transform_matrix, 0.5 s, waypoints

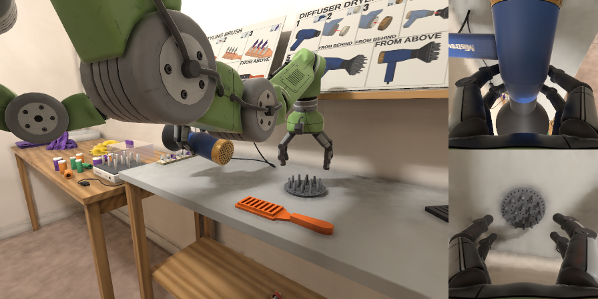R 650 -168 95, 18 4 -98, -21 98 0, 99, tips 19 -58 147, 18 58 147, -18 58 147, -18 -58 147. L 530 134 145, 46 13 -88, -89 11 -45, 68, tips 19 43 146, 18 -42 146, -18 -33 146, -18 35 146. Base. Camera -17 -416 293, 76 61 -22, 62 -78 -4
right matrix: -0.961 -0.207 0.184 0.650 -0.202 0.978 0.043 -0.168 -0.189 0.004 -0.982 0.095; gripper: 0.099; thumb: 0.019 -0.058 0.147; index: 0.018 0.058 0.147; middle: -0.018 0.058 0.147; ring: -0.018 -0.058 0.147
left matrix: -0.035 -0.889 0.457 0.530 -0.985 0.107 0.134 0.134 -0.168 -0.446 -0.879 0.145; gripper: 0.068; thumb: 0.019 0.043 0.146; index: 0.018 -0.042 0.146; middle: -0.018 -0.033 0.146; ring: -0.018 0.035 0.146
base: 0.000 0.000 0.000

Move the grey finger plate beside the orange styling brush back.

right matrix: -0.960 -0.207 0.186 0.655 -0.203 0.978 0.042 -0.168 -0.191 0.002 -0.982 0.080; gripper: 0.100; middle: -0.018 0.059 0.147
left matrix: -0.075 -0.824 0.561 0.532 -0.874 0.325 0.361 0.149 -0.480 -0.463 -0.745 0.149; gripper: 0.054; thumb: 0.018 0.015 0.141; index: 0.017 0.000 0.134; middle: -0.019 0.006 0.131; ring: -0.019 -0.006 0.131
